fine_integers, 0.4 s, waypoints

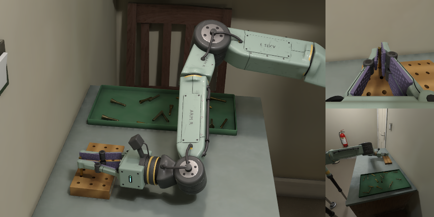R 854 251 69, 98 -19 -7, -19 -98 0, 5. Base. Camera 635 1270 790, 4 -87 -49, -100 -7 4
85405,25146,6897,21978,-2035,20481,550,0,0,0

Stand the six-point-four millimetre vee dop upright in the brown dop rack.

85510,25124,6593,21980,-2039,20480,14,-20,14,1
